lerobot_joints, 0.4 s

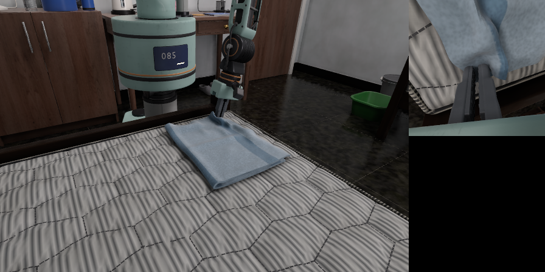R joints -24 66 -17 111 2 8 15, 479 7 551, 0 -28 -96, 0 -96 28, 5. Torso joints 29. Camera 1078 -413 914, -74 46 -50, 52 86 2
{"j1.pos": -24.3, "j2.pos": 65.5, "j3.pos": -17.3, "j4.pos": 111.5, "j5.pos": 1.6, "j6.pos": 8.4, "j7.pos": 14.5, "grip.pos": 6, "t1.pos": 29.4}

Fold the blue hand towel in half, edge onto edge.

{"j1.pos": -13.9, "j2.pos": 62.7, "j3.pos": -10.4, "j4.pos": 112.8, "j5.pos": -0.7, "j6.pos": 6.4, "j7.pos": 9.7, "grip.pos": 45, "t1.pos": 29.1}
